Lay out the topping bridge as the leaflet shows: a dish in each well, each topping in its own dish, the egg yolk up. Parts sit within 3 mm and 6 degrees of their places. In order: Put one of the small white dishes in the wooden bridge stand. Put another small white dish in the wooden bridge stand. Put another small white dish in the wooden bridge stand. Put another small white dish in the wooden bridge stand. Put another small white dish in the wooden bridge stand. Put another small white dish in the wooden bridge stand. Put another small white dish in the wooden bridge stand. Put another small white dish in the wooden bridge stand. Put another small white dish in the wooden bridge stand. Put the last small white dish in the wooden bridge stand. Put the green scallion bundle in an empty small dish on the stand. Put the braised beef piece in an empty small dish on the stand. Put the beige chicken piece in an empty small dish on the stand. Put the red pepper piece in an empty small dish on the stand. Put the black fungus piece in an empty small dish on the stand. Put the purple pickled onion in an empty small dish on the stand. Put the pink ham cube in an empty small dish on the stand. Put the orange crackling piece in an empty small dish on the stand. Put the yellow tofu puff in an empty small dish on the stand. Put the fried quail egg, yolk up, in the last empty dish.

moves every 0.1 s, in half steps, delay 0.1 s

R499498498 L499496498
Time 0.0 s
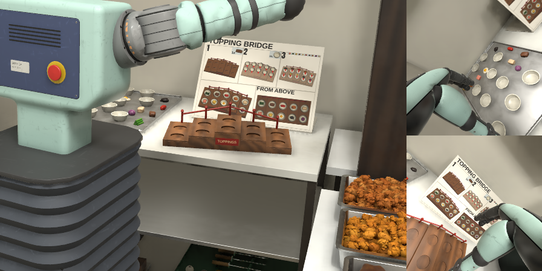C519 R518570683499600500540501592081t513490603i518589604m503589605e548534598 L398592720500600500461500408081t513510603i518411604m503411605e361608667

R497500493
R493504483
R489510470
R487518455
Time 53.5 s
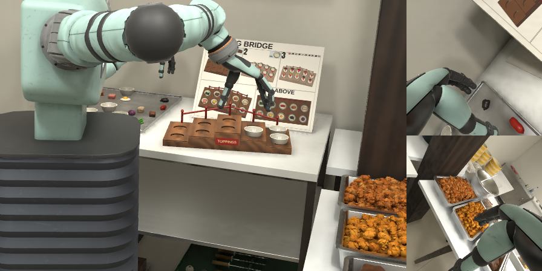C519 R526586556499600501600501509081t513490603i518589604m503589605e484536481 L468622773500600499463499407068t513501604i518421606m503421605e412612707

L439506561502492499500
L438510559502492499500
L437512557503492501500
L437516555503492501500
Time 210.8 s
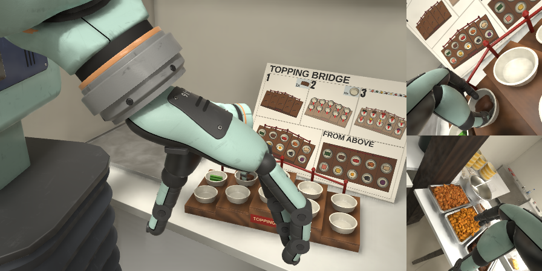C525 R505541304499600501598501480081t513490603i518589604m503589605e442492246 L530618453501600500465500406015t512480604i512442605m506464560e458571472

L497474500t501498500i501502500m500500502
L498464501m500500501
L497456503501498502500t501499500i500501500m500500502e500502494
L492454512500492500500t501497500i500501500m500500501e492512481
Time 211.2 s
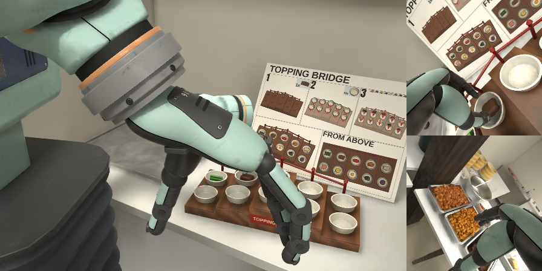C525 R505541304499600501598501480081t513490603i518589604m503589605e442492246 L530612453501600500465500406015t513480604i513441605m506464561e458572471

L484456527500484500500t500501500i499499500e477530457
L477464538501476502500t500501500e473536444
L474474543503472500500e478532443
L472484545502470499500
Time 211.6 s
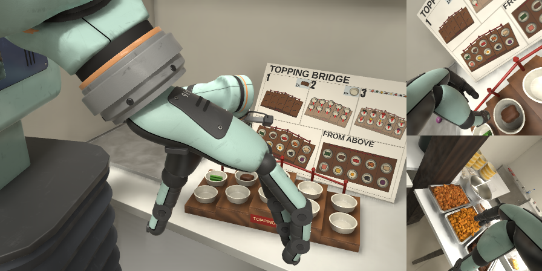C525 R505541304499600501598501480081t513490603i518589604m503589605e442492246 L527603458500600499476499403015t513480604i513441605m506464562e454577463

L469494544500470500500e484520453
L472498545501470502500
L472498545503470500500e496512461
L472498545503470500500
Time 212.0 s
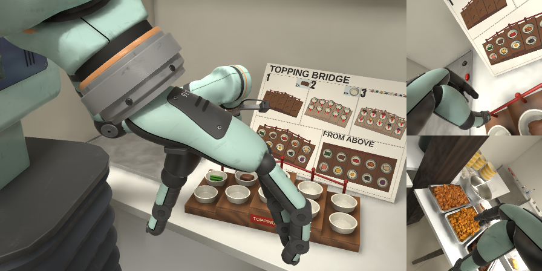C525 R505541304499600501598501480081t513490603i518589604m503589605e442492246 L521601468500600499498499400016t513480604i512441605m506464562e450581453

L474498543501470502500
L475498545501470502500
L474498543503470500500e509502477
L472498545503470500500
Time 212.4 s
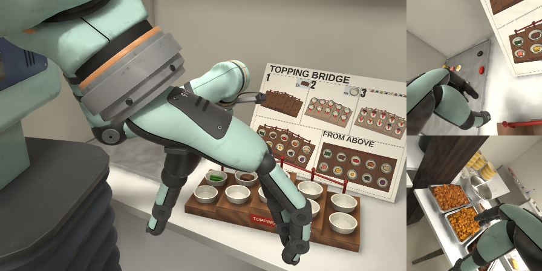C525 R505541304499600501598501480081t513490603i518589604m503589605e442492246 L516601478500600499521499402016t513480604i512441605m506464562e451583448

L474498543500470500500e516500479
L474498543500470500500
L474498543503472500500e520496486
L473498546503472500500
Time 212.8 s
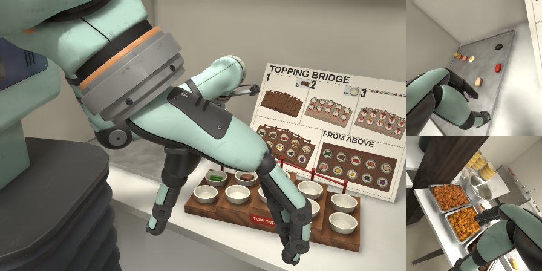C525 R505541304499600501598501480081t513490603i518589604m503589605e442492246 L510601488500600499543499410016t513480604i512441605m506464562e454583443

L473498546501470502500e523494493
L472498547500470500500
L472498547502472499500e524492503
L470496549503472500500
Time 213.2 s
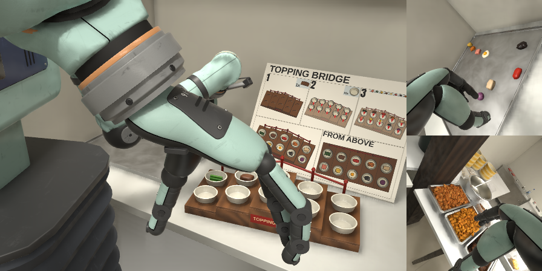C525 R505541304499600501598501480081t513490603i518589604m503589605e442492246 L504601498500600499562499422016t513480604i512441605m506464562e459582442

L470498549501470502500e527490511
L470498549500470500500
L469498550500472500500
L468498546501474502500e522486520
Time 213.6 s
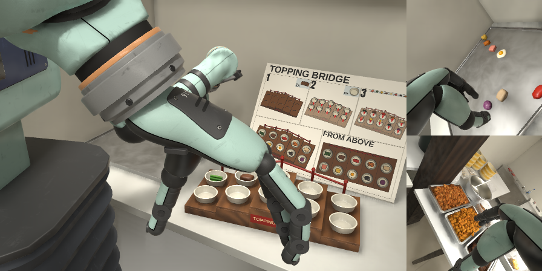C525 R505541304499600501598501480081t513490603i518589604m503589605e442492246 L498601509501600499579499438016t513480604i512441605m506464562e465579445

L473498539503478500500
L478496529502482499500e518490511
L483496520500488500500
L489498512501494502500
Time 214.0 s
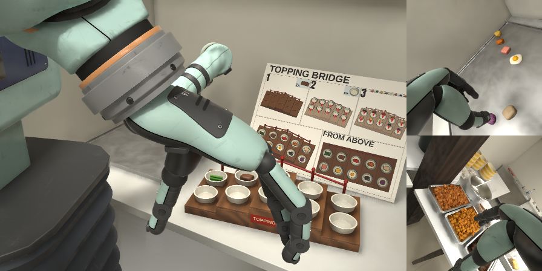C525 R505541304499600501598501480081t513490603i518589604m503589605e442492246 L492602518501600499588499453016t513480604i512441605m506464562e469576449

hold
hold
hold
R497502500 L497500500e514498488
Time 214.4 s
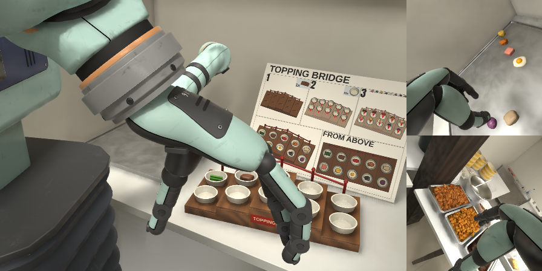C525 R505541304499600501598501480081t513490603i518589604m503589605e442492246 L491602519500600500590500456016t513480604i512441605m506464562e470576450

R497514500e500516500 L497512500e535504473
R499530498e502532499 L500528500e544516468
R499544498e503544497 L500542497e545526470
R499550498e504548499 L499550498e541526471
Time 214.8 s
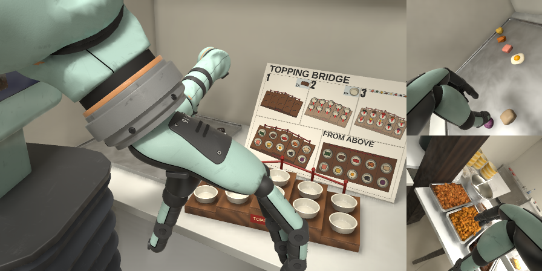C525 R505547304499600501598501480081t513490603i518589604m503589605e442496246 L491607519500600500590500456016t513480604i512441605m506464562e476577445

R497542500e504544499 L498542501e534526479
R496534501500500500500e503540497 L497534500e530526483
R496534501e504540499 L497534500e528526484
R497532500e504538499 L499534498e530524485
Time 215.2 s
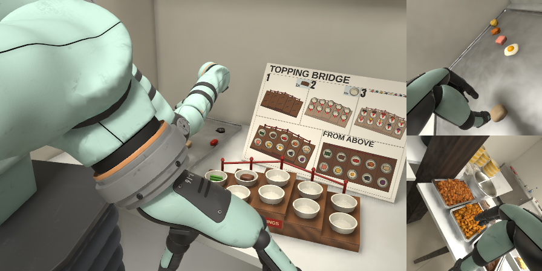C525 R505557304499600501598501480081t513490603i518589604m503589605e443506245 L491617519500600500590500455016t513480604i512441605m506464562e483583440

R497532500e503538497 L499532498e534522487
R497524500e503536497 L500524500e538518486
L500510500e536504490
hold
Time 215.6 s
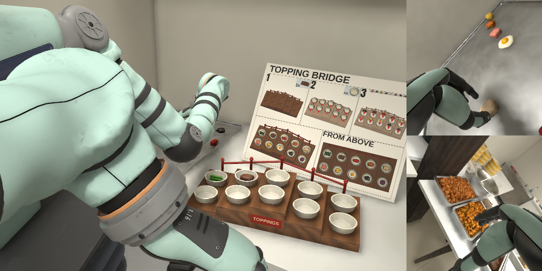C525 R505564304499600501598501480081t513490603i518589604m503589605e443515245 L491624519500600500590500455016t513481604i512441605m506464562e491588437

hold
hold
hold
L497506500t500502500i500499500
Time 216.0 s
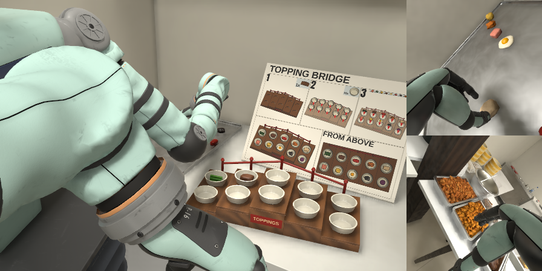C525 R505563304499600501598501480081t513490603i518589604m503589605e443515245 L491624519500600500590500456016t513480604i512441605m506464562e493588437

L498512501
L498514501t500501500
L497514500
L497514500
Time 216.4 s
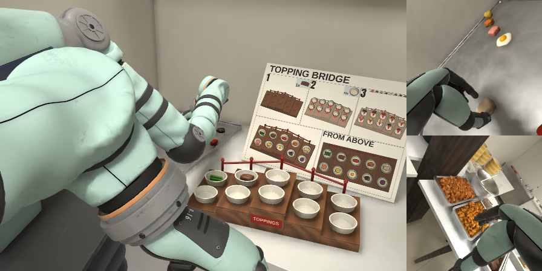C525 R505563304499600501598501480081t513490603i518589604m503589605e443515245 L491627519500600500590500455017t513482604i513440605m506464562e492588437

L497510500
L499504498
L500502500
hold
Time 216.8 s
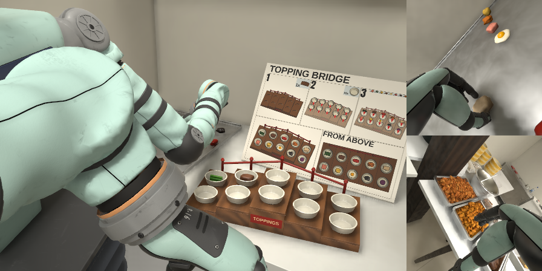C525 R505563304499600501598501480081t513490603i518589604m503589605e443515245 L491629519500600500590500455017t513482604i512440605m506464562e492589437

hold
L497498500
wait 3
Lt500495500i500504500
hold
Li500504500
